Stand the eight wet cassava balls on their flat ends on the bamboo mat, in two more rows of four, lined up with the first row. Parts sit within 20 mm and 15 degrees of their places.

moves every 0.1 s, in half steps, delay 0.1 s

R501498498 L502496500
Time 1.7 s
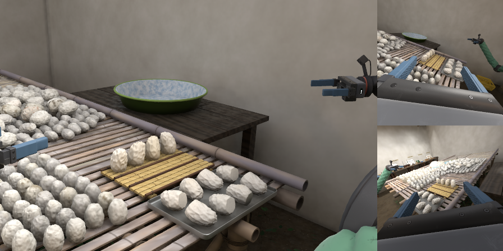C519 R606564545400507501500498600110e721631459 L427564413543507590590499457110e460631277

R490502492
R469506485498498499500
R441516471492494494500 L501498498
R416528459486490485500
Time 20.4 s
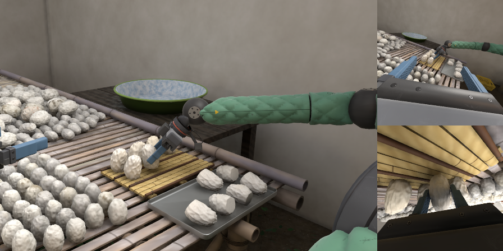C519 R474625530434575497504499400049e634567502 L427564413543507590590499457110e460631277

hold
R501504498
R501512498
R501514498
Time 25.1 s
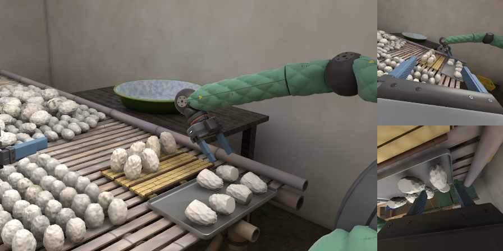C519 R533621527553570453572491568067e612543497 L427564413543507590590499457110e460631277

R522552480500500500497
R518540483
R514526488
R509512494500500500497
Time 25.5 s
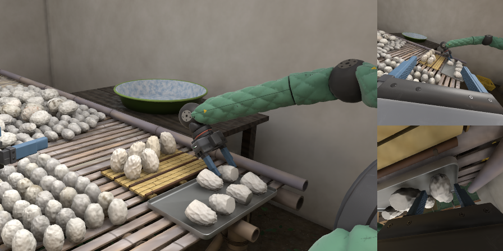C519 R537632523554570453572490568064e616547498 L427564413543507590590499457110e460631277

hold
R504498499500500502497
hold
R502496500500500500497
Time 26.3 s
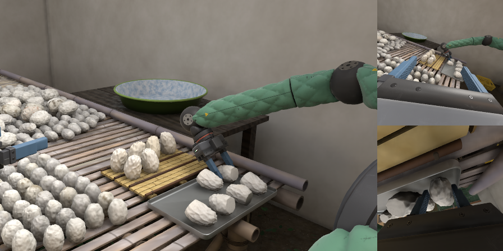C519 R538634522554570453572490568055e617548499 L427564413543507590590499457110e460631277

hold
R504496499500500500497
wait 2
R502474500500500502500
R496454501500500506500
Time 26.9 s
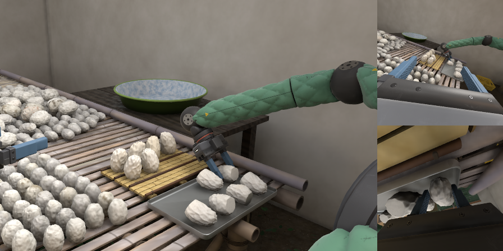C519 R538634522554570453572490568054e617548499 L427564413543507590590499457110e460631277

R479448507496498526500
R462452512493494545500
R458464515493492555500e523500511
R458480513496492557500e529510509
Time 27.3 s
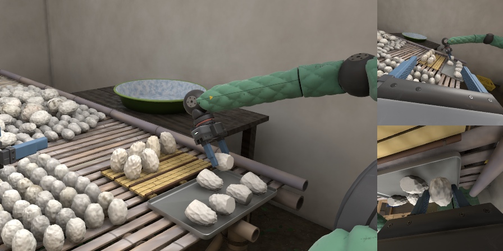C519 R532623524537579452570510571054e623543501 L427564413543507590590499457110e460631277

R456486515498492558500e533516510
R454488515502492559500
R454488515506490558500
R457488517509490560500
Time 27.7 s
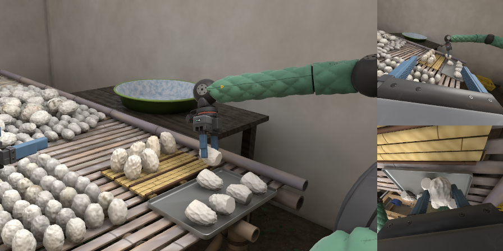C519 R522621528504589454554537575054e633544503 L427564413543507590590499457110e460631277

R455488517511490559500
R455490517514490556500
R453490520518490555500
R455490519520492555500
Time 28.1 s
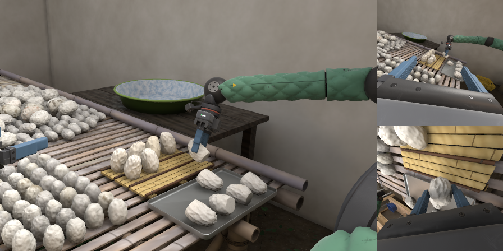C519 R511619532469587461529548583054e644550505 L427564413543507590590499457110e460631277

R455492519524492556500
R457492519526494553500
R457492519528496553500
R457492519531496552500
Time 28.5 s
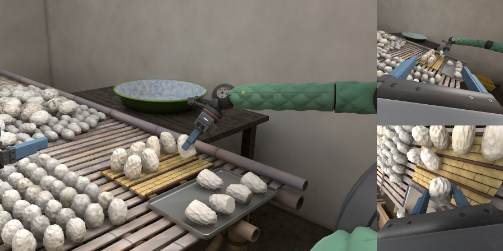C519 R501617536438574473506538592054e652560506 L427564413543507590590499457110e460631277

R460496520535498549500
R458498521534500547500
R454508522533502543500
R455518519530504538500
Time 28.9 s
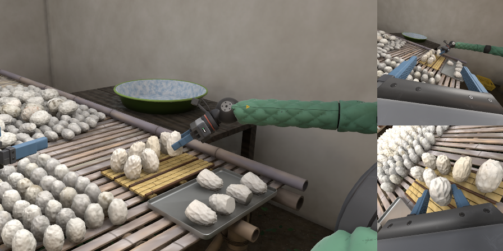C519 R491617541416553488494513599054e656575503 L427564413543507590590499457110e460631277

R472528511520504524500
R493532506509502510500
R502518500e483526490
Re484510496
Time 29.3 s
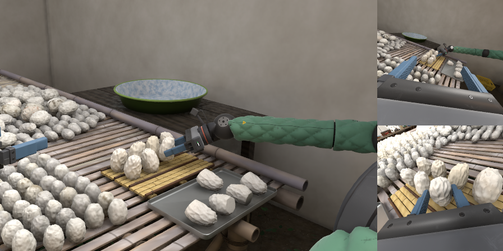C519 R486624544409541495495500600054e654588499 L427564413543507590590499457110e460631277

R501496498500502502500
hold
R502496500
R502496500
R502504500
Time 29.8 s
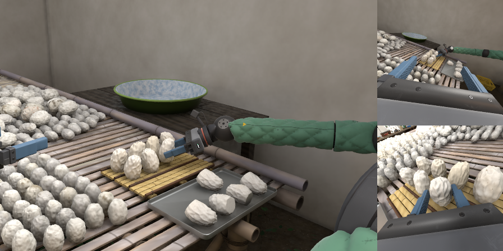C519 R486624544409540496496500600054e654588499 L427564413543507590590499457110e460631277

R502512500
R502514500
R502510500
R502504500
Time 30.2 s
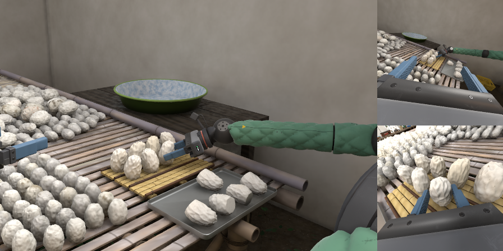C519 R485627544409540496496500600054e653590499 L427564413543507590590499457110e460631277

R504500499
R504498499
hold
hold
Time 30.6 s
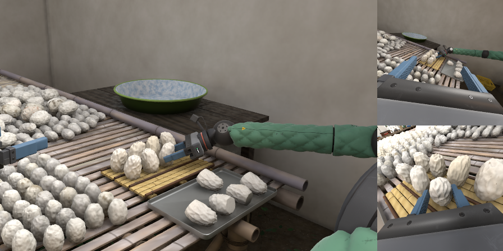C519 R486628544409540496496500600054e653591498 L427564413543507590590499457110e460631277

R502496500502500500512
hold
hold
hold
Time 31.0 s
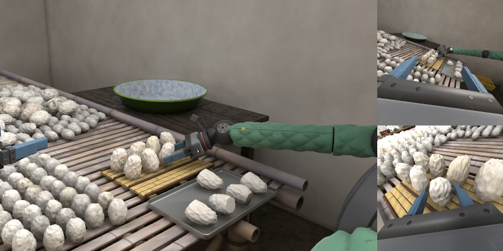C519 R486628544409541496496499600066e653591498 L427564413543507590590499457110e460631277

hold
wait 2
R516478500
R533458498500498498504
R551438491506490492500
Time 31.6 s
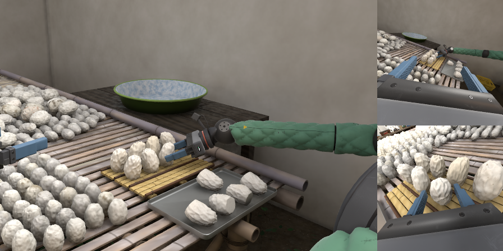C519 R488625544409541496496499600066e654590499 L427564413543507590590499457110e460631277

R561432479513480486500
R553444466517466479500
R540470453522456472497
R532484447524450471500
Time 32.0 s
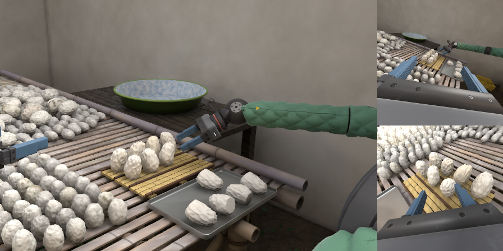C519 R499614538417553484476491597070e664579503 L427564413543507590590499457110e460631277

R528490448520448474500
R528492446518444475500
R527494444517442475500e443466504
R525496444513442478500e438472501
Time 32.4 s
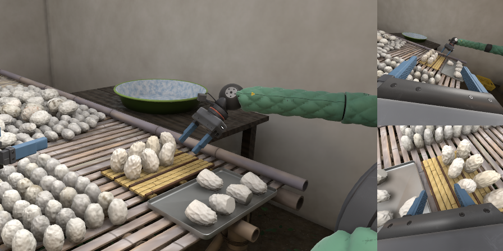C519 R505612527439571466439485578067e660571504 L427564413543507590590499457110e460631277

R525496444510440481500e434480498
R525498444508438482500e431482497
R525500444504438484500
R523500445500438485500
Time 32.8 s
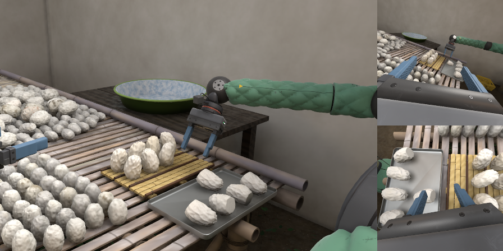C519 R510613515469581450410491542067e650564505 L427564413543507590590499457110e460631277

R524498447497438486500
R523500445493438487500
R524502447488436486500
R524502449486438487500e421496481
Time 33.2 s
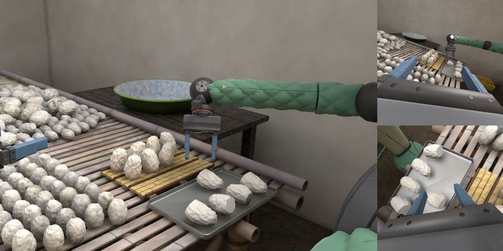C519 R515613504502580441400500497067e638563503 L427564413543507590590499457110e460631277

R524500447483440490500e419474483
R522500447479442491500e417456482
R522504449477444489500e416452478
R525510442475448490500e424456476
